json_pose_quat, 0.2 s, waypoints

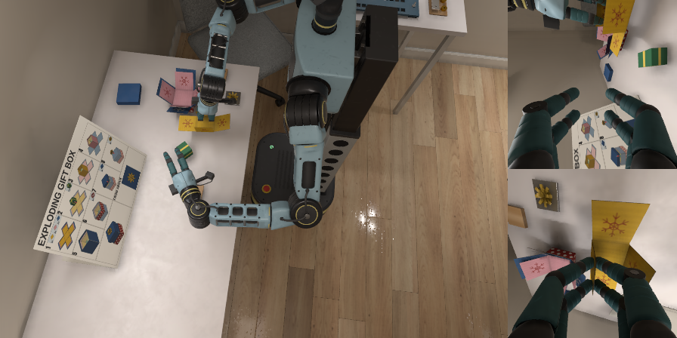R 397 105 945, 23 -15 -96, -18 96 -19, 0, tips 19 -3 130, 19 8 131, -19 6 130, -19 -5 130. L 454 318 1000, 55 -81 -20, -6 20 -98, 35, tips 18 26 131, 19 -26 131, -19 -26 131, -19 26 131. Base. Camera 165 760 2118, 3 -37 -93, -99 -13 2
{"right": {"position": [0.397, 0.105, 0.945], "rotation": [0.108, -0.102, 0.985, -0.087], "gripper": 0.000, "thumb": [0.019, -0.003, 0.130], "index": [0.019, 0.008, 0.131], "middle": [-0.019, 0.006, 0.130], "ring": [-0.019, -0.005, 0.130]}, "left": {"position": [0.454, 0.318, 1.000], "rotation": [0.205, -0.203, 0.746, -0.600], "gripper": 0.035, "thumb": [0.018, 0.026, 0.131], "index": [0.019, -0.026, 0.131], "middle": [-0.019, -0.026, 0.131], "ring": [-0.019, 0.026, 0.131]}, "base": [0.000, 0.000, 0.000]}

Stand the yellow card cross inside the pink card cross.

{"right": {"position": [0.409, 0.097, 0.983], "rotation": [0.104, -0.063, 0.989, -0.083], "thumb": [0.019, 0.010, 0.123], "index": [0.019, -0.013, 0.119], "middle": [-0.019, -0.013, 0.119], "ring": [-0.019, 0.014, 0.119]}}
